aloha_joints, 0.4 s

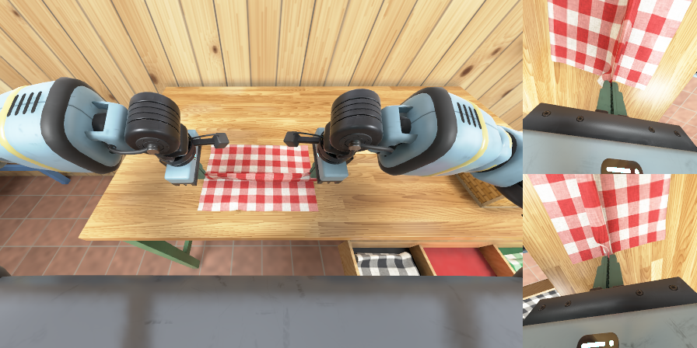R joints 108 39 -78 122 -110 96 -11, 470 -141 877, 24 0 -97, 97 1 24, 2. L joints 120 43 -93 124 -106 85 -8, 466 161 876, 25 0 -97, -97 -1 -25, 2. Torso joints 362. Base. Head 0 55. Camera 202 0 1252, 57 0 -82, 0 -100 0
[2.098, 0.759, -1.619, 2.166, -1.849, 1.491, -0.135, 0.02, 1.881, 0.680, -1.367, 2.126, -1.924, 1.671, -0.192, 0.02, 0.362, 0.000, 0.000, 0.000, 0.001, 0.960]

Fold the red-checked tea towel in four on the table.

[2.160, 0.733, -1.564, 2.056, -1.778, 1.529, -0.231, 0.00, 1.954, 0.642, -1.321, 2.012, -1.877, 1.699, -0.277, 0.00, 0.362, 0.000, 0.000, 0.000, 0.001, 0.960]
